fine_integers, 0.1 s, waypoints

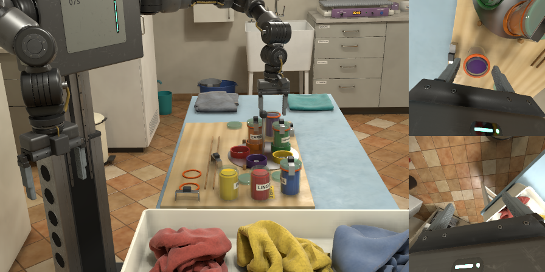R 499 -397 1067, 0 0 -100, 0 100 0, 110. L 394 537 952, 0 0 -100, -71 -70 0, 72. Base. Camera 1371 -865 1522, -64 68 -36, 74 68 -4
49944,-39710,106741,-10,-31414,1,11000,39359,53728,95210,28955,-12103,-10,7208,0,0,0

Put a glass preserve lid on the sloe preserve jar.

49945,-39697,106745,-9,-31414,2,11000,39320,53733,96004,28961,-12100,15,7208,10,0,0
